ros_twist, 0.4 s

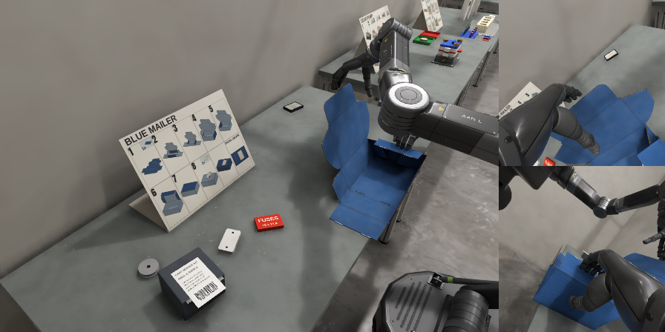R 376 -115 860, -2 66 -75, -2 75 66, 61, tips 15 9 124, 21 85 125, 4 85 125, -13 85 122, -28 87 109. L 578 -22 1066, -5 1 -100, -100 8 5, 96, tips 15 12 123, 21 -106 124, 4 -106 125, -13 -107 122, -28 -104 102. Base. Camera 198 1049 1550, 48 -64 -60, -79 -61 1

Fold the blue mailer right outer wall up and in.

right_twist: {linear: {x: -0.001, y: 0.001, z: 0.000}, angular: {x: 0.00, y: 0.00, z: 0.00}}
right_gripper: {position: 0.057}
right_thumb: {thumb_x: 0.000, thumb_y: 0.000, thumb_z: 0.000}
right_index: {index_x: 0.000, index_y: 0.000, index_z: 0.000}
right_middle: {middle_x: 0.000, middle_y: 0.000, middle_z: 0.000}
right_ring: {ring_x: 0.000, ring_y: 0.000, ring_z: 0.000}
right_little: {little_x: 0.000, little_y: 0.000, little_z: 0.000}
left_twist: {linear: {x: -0.039, y: -0.003, z: -0.047}, angular: {x: 0.00, y: 0.01, z: -0.01}}
left_gripper: {position: 0.095}
left_thumb: {thumb_x: 0.000, thumb_y: 0.000, thumb_z: 0.000}
left_index: {index_x: 0.000, index_y: 0.000, index_z: 0.000}
left_middle: {middle_x: 0.000, middle_y: 0.000, middle_z: 0.000}
left_ring: {ring_x: 0.000, ring_y: 0.000, ring_z: 0.000}
left_little: {little_x: 0.000, little_y: 0.000, little_z: 0.000}
cmd_vel: {linear: {x: 0.000, y: 0.000}, angular: {z: 0.000}}
